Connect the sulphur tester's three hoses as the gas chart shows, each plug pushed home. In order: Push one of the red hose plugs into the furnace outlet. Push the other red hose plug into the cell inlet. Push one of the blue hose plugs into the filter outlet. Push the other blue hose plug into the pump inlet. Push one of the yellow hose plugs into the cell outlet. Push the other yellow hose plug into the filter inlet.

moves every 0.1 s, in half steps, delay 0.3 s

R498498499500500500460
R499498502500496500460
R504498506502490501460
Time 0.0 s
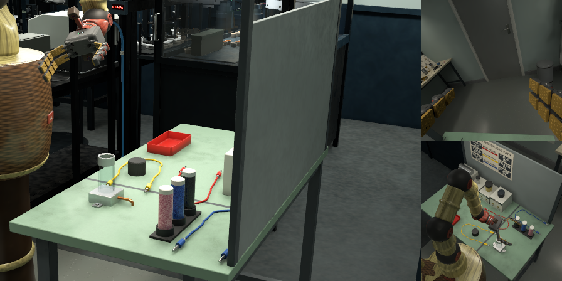C518 R417576640490532406406530519132e394455709

R511498514505480504500
R518498522506472505460
R521498526510466507460
R523498526513464506460
R524498525514464507460
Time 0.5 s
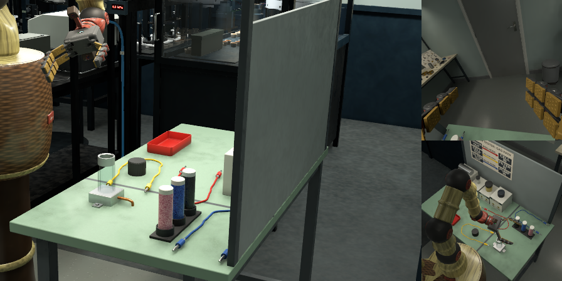C518 R419577642501534406404527508115e391453710

R524498525514464509460
R524498525515464510460
R523500526516464512460
R521500526516464512460
R519500525516466512468
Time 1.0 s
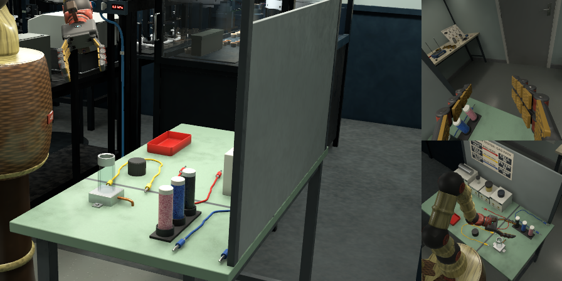C518 R426577649527545415404520480069e378446711

R521498526514466513500
R521498526513464515500
R521498526513464515500
R521498526513464515500
R518498527510464516500
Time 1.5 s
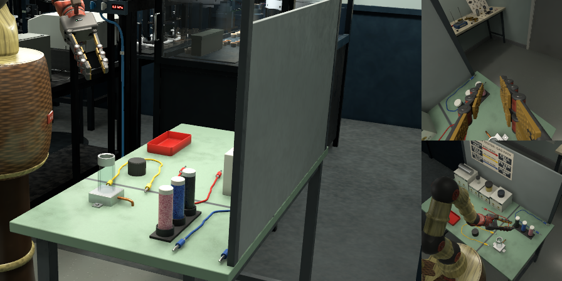C518 R432577656544559432412513454028e365440710

R519498525508464515500
R521498526507464514500
R521496526507464514500
R520498527505462513500
R521498526501462512500
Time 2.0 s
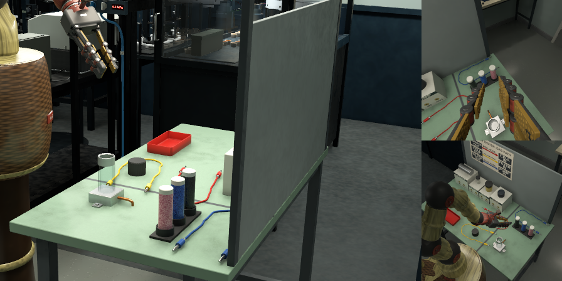C518 R438577663554571455431506428028e356436711

R517496524500468509500
R512496517499476506500
R507496512499482502500
R506496512499484502500
R505496513499482502500
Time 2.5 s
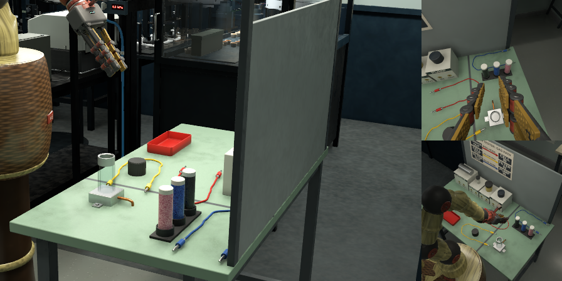C518 R443578668557576469451501413028e349439712

R507496512499482502500
R514498513497480501500
R515498514497476501500
R515498516496476503500
R516496521496470500500
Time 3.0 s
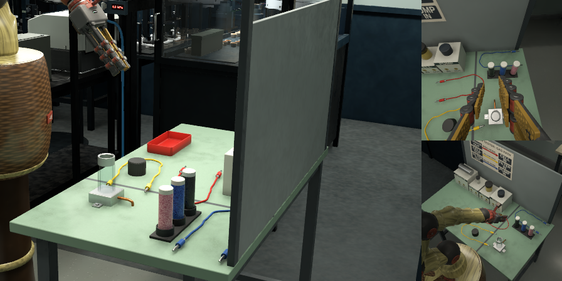C518 R445577671560576476465499407028e329461721

R519496525496464500500
R523496526495460497500e518504495
R522496528495460497500
R523498526494462495500
R521498526495462493500
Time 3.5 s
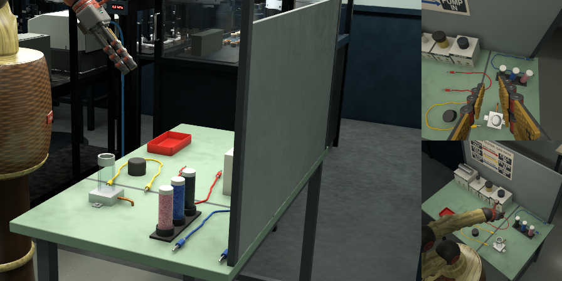C518 R451577678564576492495493400028e326471723

R520496527495462491500
R520496527495460491500
R520498527496460489500
R521496526497462488500
R519496525497462488500
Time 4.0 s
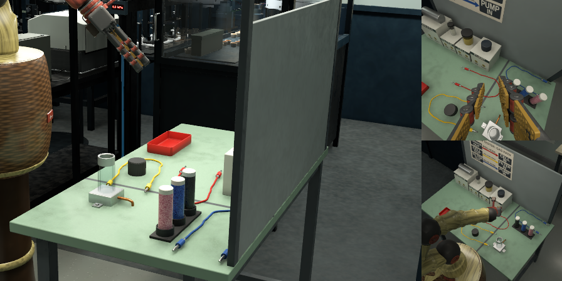C518 R457577685568573510528487405028e334469720

R519496525499462488500
R518498527499462488500
R520498527499462488500
R520498527501462489500
R520496527501462489500
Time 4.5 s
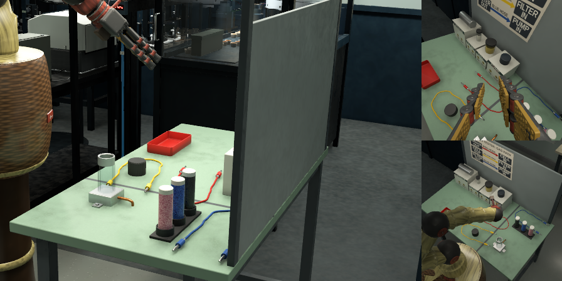C518 R463577692568566531556481420028e344468714

R520496527501462489500
R520496527501462489500
R519496529501462489500
R521496530500462491500
R521496530500462491500
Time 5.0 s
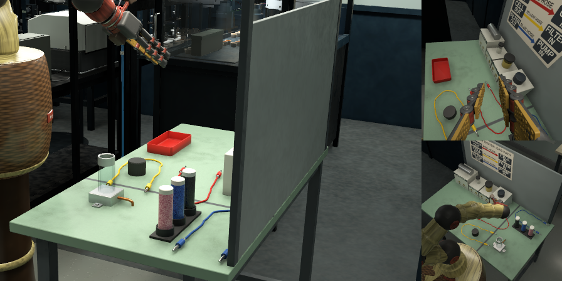C518 R469577699559561553578475443028e357470706

R520496527498462490500
R518498527497464492500
R517496524496468494500
R513496519498474495500
R507496514500482496500
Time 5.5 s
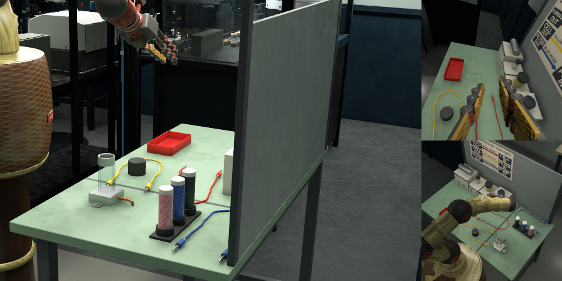C518 R475577706542559569590468472028e370475700

hold
hold
hold
hold
hold
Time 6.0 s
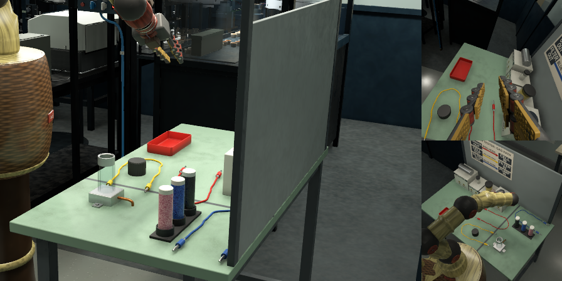C518 R477577709536558573592466482028e376477698

hold
hold
R497494501
hold
R497494501
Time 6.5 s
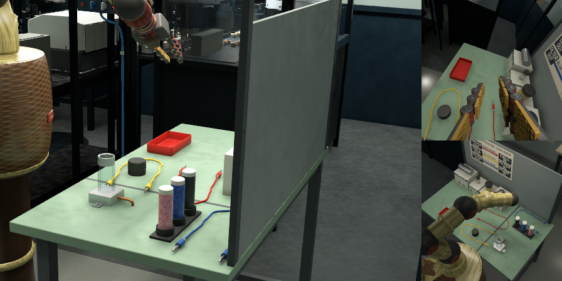C518 R477577709536558573592466481028e376477698

hold
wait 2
R497498501
R497504501e505510498
R497514501e505518498
R496524500e505528498
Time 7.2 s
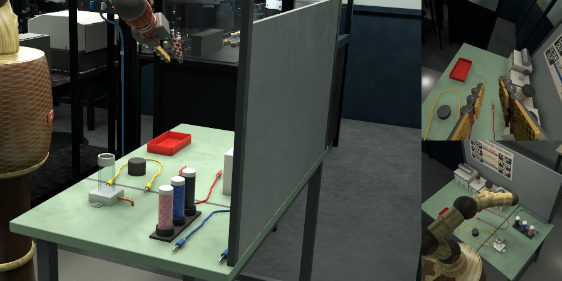C518 R477577709536558573592466481028e375476698

R497530501e504536500
R497536501e504542500
R497544501e507546499
R498548499e508546497
R498544499e508546497
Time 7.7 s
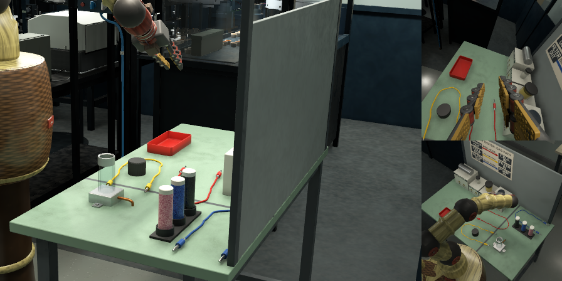C518 R477584709536558573592466481028e376483698

R497538501e505544498
R497536501e504542500
R496536500e504542500
R497538501e505542498
R497534501e504540500
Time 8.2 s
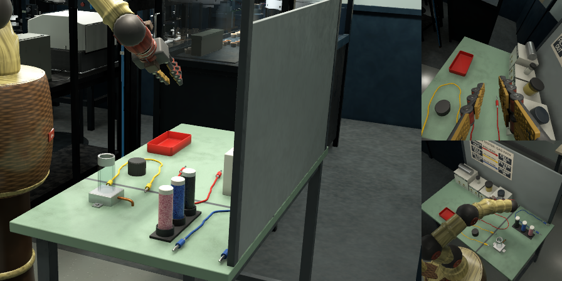C518 R477596709536558573592466481028e376494698

R497534501e504540500
R498534499e504540500
R497536501e505540498
R497534501e505538498
R497530501e505536498
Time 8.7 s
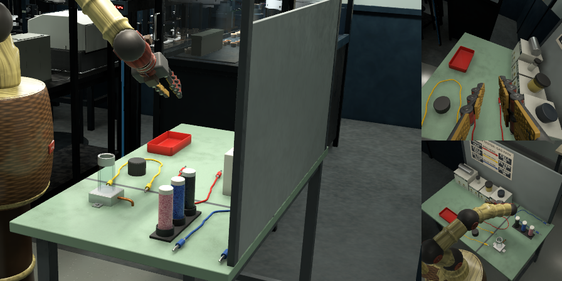C518 R477606709536558573592466481028e376504698

R498530499e503536499
R498530499e504536500
R497530501e505536498
R497526501e503532499
R497528501e503534499
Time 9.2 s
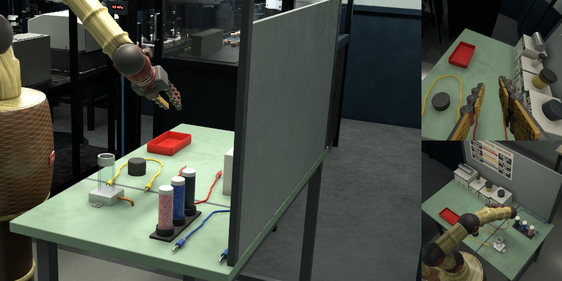C518 R477615709536558573592466481028e376513698

R497528501e503534499
R497530501e504534500
R498528499e505534498
R498530499e505534498
R497526501e503532499
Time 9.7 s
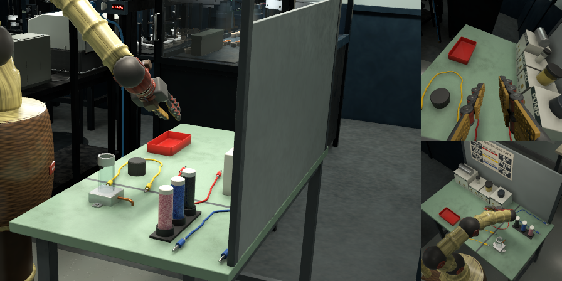C518 R477622709536558573592466481028e376521698

R497526501e503530499
R497524501e503530499
R497526501e505530498
R499522502e504528500
R500524500e505528498
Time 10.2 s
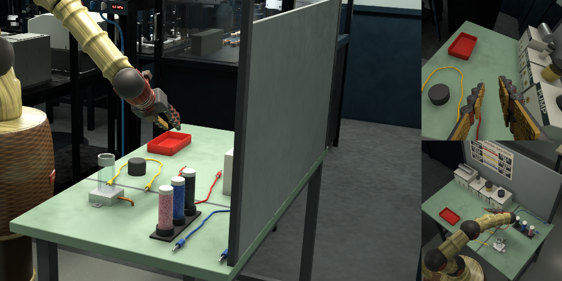C518 R477630709536558573592466481028e376529698

R498522499e503528499
R496524500e503528499
R497520501e503526499
R497522501e505526498
R500520500e505524498
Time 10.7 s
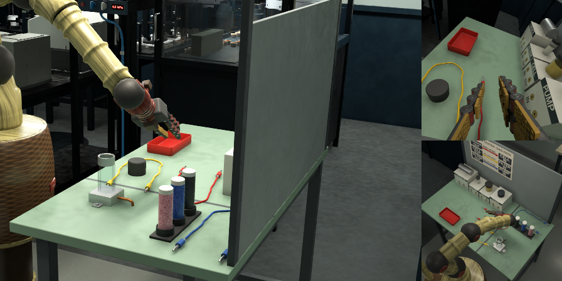C518 R477637709536558573592466481028e376535698

R498520499e504524500
R498518499e503524499
R497520501e503524499
R497518501e504524500
R497518501e504524500
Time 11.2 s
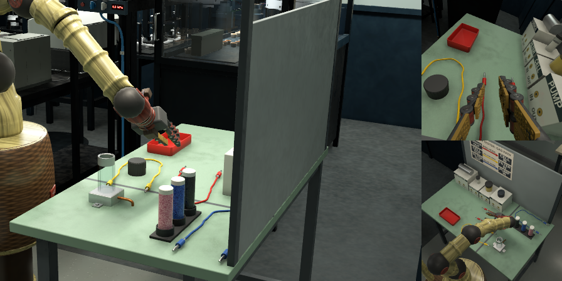C518 R477643709536558573592466481028e376541698

R497518501e503524499
R497520501e504524500
R497518501e504522500
R498516499e505520498
R500514500e505518498
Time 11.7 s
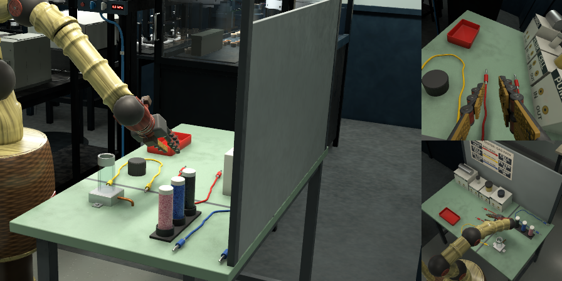C518 R477648709536558573592466481028e376547698

R500514500e504518500
R497514501e503518499
R497512501e503518499
R497512501e503518499
R498512499e503518499
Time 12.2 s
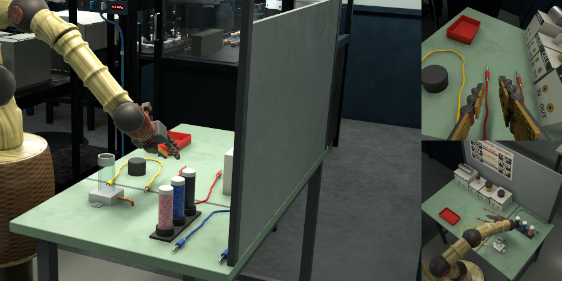C518 R477652709536558573592466481028e376551698

R497514501e503518499
R498508499e503516499
Re500512500
Re500508500
hold
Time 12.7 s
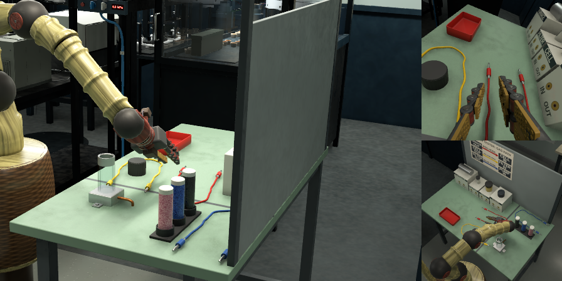C518 R477656709536558573592466481028e376555698

hold
hold
R502504514
R506512529
R509522551
R514528564
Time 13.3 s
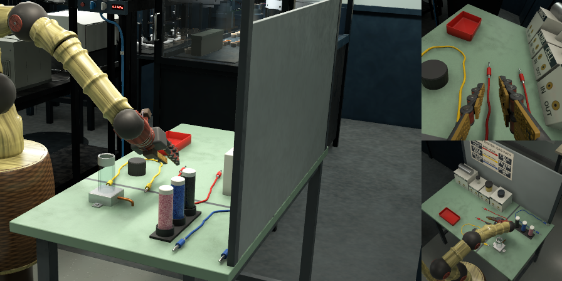C518 R477657710536558573592466481028e376556698

R517538572
R517542570498502499500
R517544552
R515540534
R509532513
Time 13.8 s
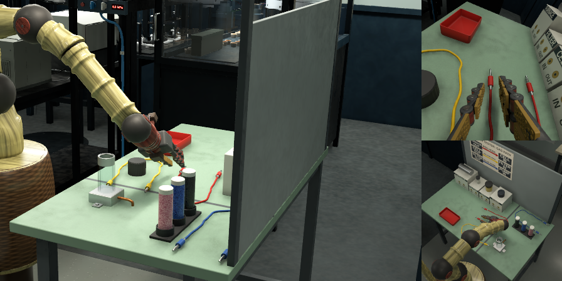C518 R481665725536559573592466481028e380559702

R505520504
R502510501
R502510501498500499472
hold
R502510501498502499500
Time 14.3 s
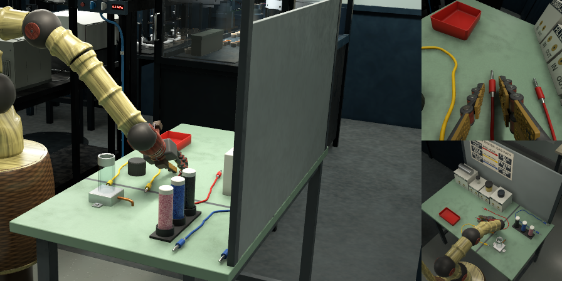C518 R484671729536558573592466481028e384562702

hold
hold
hold
hold
hold
